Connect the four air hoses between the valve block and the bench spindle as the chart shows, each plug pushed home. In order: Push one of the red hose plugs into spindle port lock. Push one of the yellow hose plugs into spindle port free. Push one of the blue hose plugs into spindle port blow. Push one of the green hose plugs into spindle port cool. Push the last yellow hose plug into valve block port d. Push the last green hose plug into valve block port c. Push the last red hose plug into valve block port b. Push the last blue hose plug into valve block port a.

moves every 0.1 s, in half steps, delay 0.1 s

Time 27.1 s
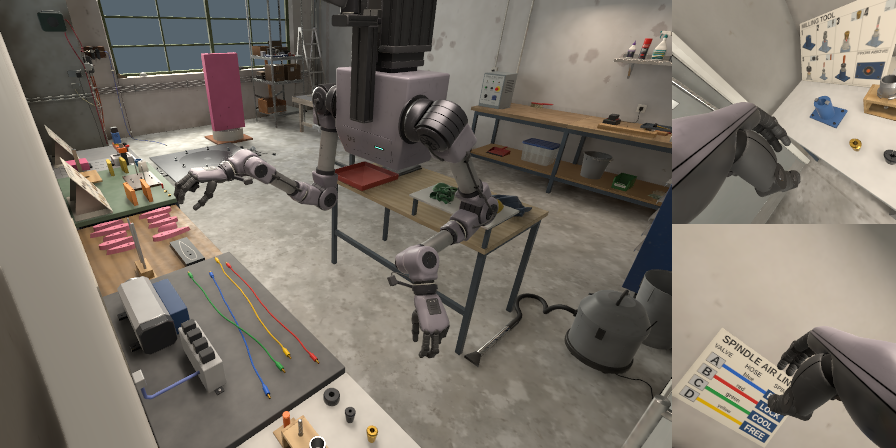C528 R397615501449575459443434451037t515521625i523573625m505573625r489540566l473538559e493638567 L564681428494600499475500597037t515479625i523427625m505427625r489460566l473462559e617620511

B503493492
B505487485
B508480477
B511473469
B513466462
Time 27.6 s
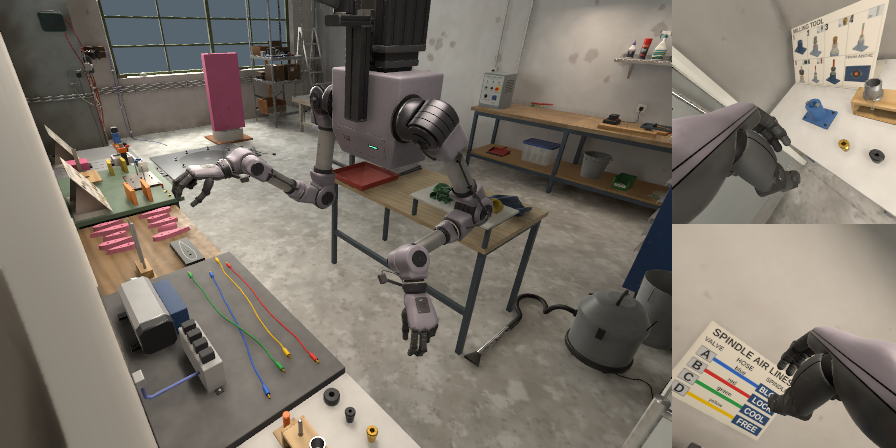C528 R391615509448576461441434453037t515521625i523573625m505573625r489540566l473538559e490638572 L555681429494600499479500598037t515479625i523427625m505427625r489460566l473462559e611621510

B515459455
B516454448
B518450443
B520445438
B521441434
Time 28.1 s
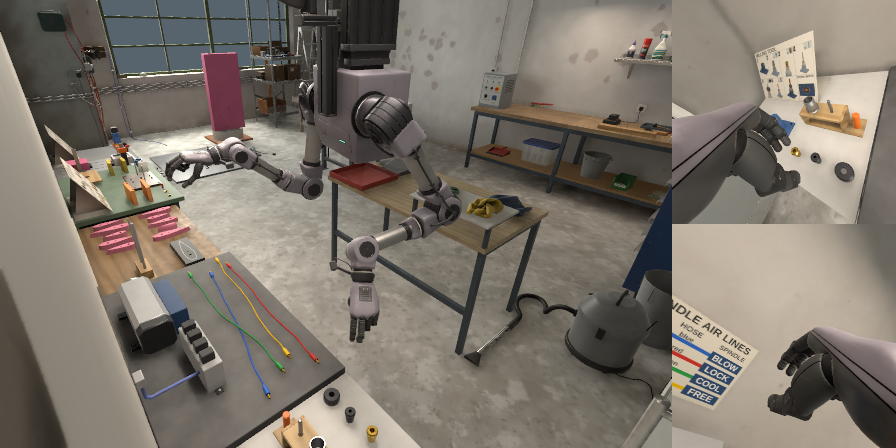C528 R369615549442575470434434464037t515521625i523573625m505573625r489540566l473538559e477638594 L516681442494600500496500600037t515479625i523427625m505427625r489460566l473462559e586621512

B521437429
B522435427
B523432424
B523431423
B523430422
